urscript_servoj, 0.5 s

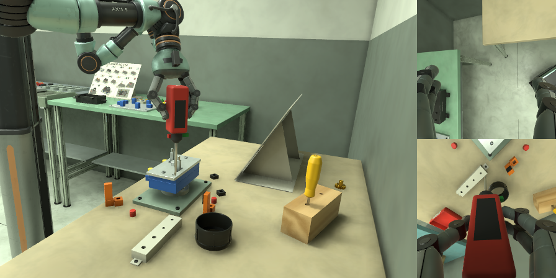R joints -15 56 123 32 -100 13, 364 -470 276, 7 -37 -93, 98 20 -1, 36, tips 0 -26 144, 12 27 146, -12 27 146. L joints 0 11 134 10 -105 53, 461 259 340, 47 0 -88, -62 -71 -33, 126, tips 0 75 145, 12 -74 147, -12 -74 147. Torso joints 938. Base. Camera 252 -1154 418, 26 92 -28, 96 -26 5
servoj([-0.2612, 0.9843, 2.1490, 0.5602, -1.7470, 0.2224]) # right
rq_move(183) # right
set_thumb([0.000, -0.026, 0.144]) # right
set_index([0.012, 0.027, 0.146]) # right
set_middle([-0.012, 0.027, 0.146]) # right
servoj([0.0062, 0.1842, 2.3369, 0.1698, -1.8412, 0.9228]) # left
rq_move(0) # left
set_thumb([0.000, 0.075, 0.145]) # left
set_index([0.012, -0.074, 0.147]) # left
set_middle([-0.012, -0.074, 0.147]) # left
set_torso([0.938])
set_base([0.000, 0.000, 0.0000])

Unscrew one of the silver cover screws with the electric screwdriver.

servoj([-0.4113, 0.8714, 2.3961, 0.4090, -1.6844, -0.1648]) # right
rq_move(213) # right
set_thumb([0.000, 0.003, 0.133]) # right
set_index([0.012, 0.002, 0.138]) # right
set_middle([-0.012, 0.003, 0.138]) # right
servoj([0.0081, 0.1812, 2.3340, 0.1673, -1.8409, 0.9204]) # left
set_base([0.000, 0.000, -0.0001])
